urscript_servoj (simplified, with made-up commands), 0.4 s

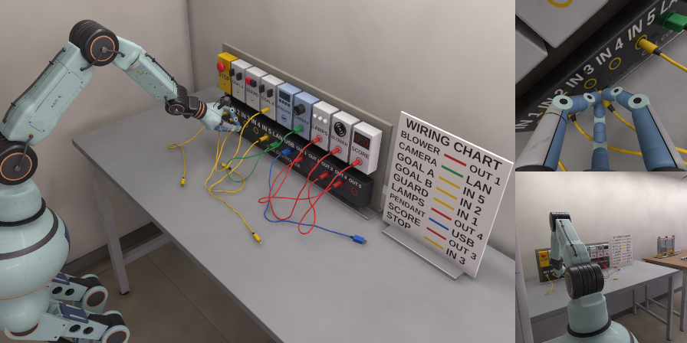R joints -7 36 99 40 -21 118, 687 28 82, 79 -13 -60, -59 -44 -68, 5, tips 0 -7 144, 11 3 145, -11 3 145. Torso joints 230. Base. Camera -138 -1333 1044, 45 67 -59, 83 -56 -1
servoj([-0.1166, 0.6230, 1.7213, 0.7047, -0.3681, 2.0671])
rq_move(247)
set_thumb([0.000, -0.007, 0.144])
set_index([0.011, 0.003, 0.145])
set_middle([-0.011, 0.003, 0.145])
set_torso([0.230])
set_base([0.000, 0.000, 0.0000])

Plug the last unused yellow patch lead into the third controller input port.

servoj([-0.1241, 0.6264, 1.6980, 0.8306, -0.3564, 1.9485])
rq_move(255)
set_thumb([0.000, -0.009, 0.145])
set_index([0.007, 0.004, 0.144])
set_middle([-0.006, 0.004, 0.143])
